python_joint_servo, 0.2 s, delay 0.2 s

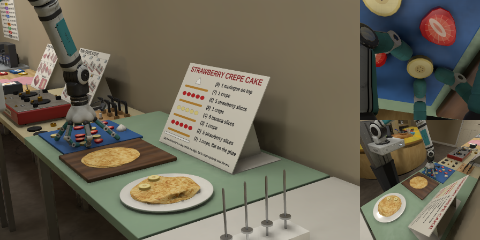R joints -21 53 103 0 23 159, 531 182 9, 0 0 -100, -74 -67 0, 40, tips 0 -28 133, 113 -37 129, 16 23 133, -16 22 133, -113 -37 129. Torso joints 830. Base. Camera -313 -1355 544, 62 74 -26, 75 -65 -6
arm.servo_j([-0.366, 0.929, 1.803, 0.004, 0.408, 2.772])
arm.gripper.move(0.040)
arm.move_thumb(0.000, -0.028, 0.133)
arm.move_index(0.113, -0.037, 0.129)
arm.move_middle(0.016, 0.023, 0.133)
arm.move_ring(-0.016, 0.022, 0.133)
arm.move_little(-0.113, -0.037, 0.129)
torso.move(0.830)
base.move(0.000, 0.000, 0.000)

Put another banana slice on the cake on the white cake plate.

arm.servo_j([-0.366, 0.930, 1.803, 0.004, 0.407, 2.772])
arm.gripper.move(0.027)
arm.move_thumb(0.000, -0.023, 0.133)
arm.move_index(0.112, -0.037, 0.129)
arm.move_middle(0.011, 0.016, 0.133)
arm.move_ring(-0.012, 0.016, 0.133)
